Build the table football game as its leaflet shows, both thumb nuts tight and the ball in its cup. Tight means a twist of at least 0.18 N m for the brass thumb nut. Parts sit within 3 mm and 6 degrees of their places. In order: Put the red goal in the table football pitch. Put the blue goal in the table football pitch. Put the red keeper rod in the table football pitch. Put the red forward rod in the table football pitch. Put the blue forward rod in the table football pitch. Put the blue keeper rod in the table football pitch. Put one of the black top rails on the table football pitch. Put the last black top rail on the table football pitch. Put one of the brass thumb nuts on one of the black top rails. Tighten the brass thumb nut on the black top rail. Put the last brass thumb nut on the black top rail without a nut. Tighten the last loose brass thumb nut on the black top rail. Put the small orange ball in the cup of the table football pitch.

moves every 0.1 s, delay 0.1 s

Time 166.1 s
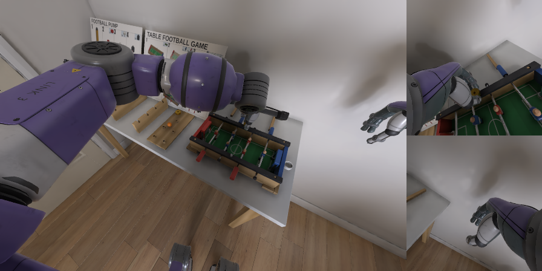C552 R624577311500600500550500586034t515522624i523572626m506572626r490540566e625525216 L544594337499600501446500416016t517468624i523437624m505437624r490460561e456533314 E514552

L500501500499542499500t500477491i498512496m500512495r500499497
L500500501500538499500t500486495i499507498m501507497r500500499
L501500501500529499500t501498500i500501500m501501500r500500501
L501500501500518499500t501500500i500499500m500499500
L501500500500500500500t501500500i500498500e501496500
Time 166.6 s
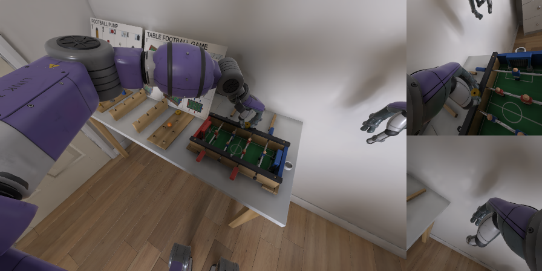C552 R624578311500600500550500586034t515522624i523572626m506572626r490540566e625525216 L544594337500600500404500474018t516470624i524437625m506436625r490459558e449532314 E514552

L500501500500483500500t500500499i500497500m500498500r500500501e502492501
L501500500500470500500t500501500i500497500m500497500
L500500500500462500500t500501499
L501499500501455500500i500500499
L501500501501449500500i500501500m499500500
